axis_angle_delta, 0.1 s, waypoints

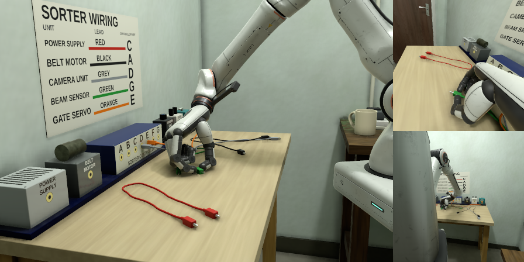R 551 -105 -2, -16 40 -90, 88 48 6, 0, tips 25 49 154, 26 80 157, 9 61 105, -14 57 94, -30 56 85. Base. Camera 642 814 303, -10 -97 -20, -99 10 -3

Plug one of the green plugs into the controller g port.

position: 0.0 0.0 -0.1; rotation: 0.75 -0.62 0.23 0.2; gripper: 0.1; thumb: 0.1 1.6 -0.7; index: 0.3 -1.5 -0.9; middle: 0.0 0.0 -0.5; ring: 0.0 0.0 -0.4; little: 0.1 0.1 -0.4
base: 0.1 0.0 0.0
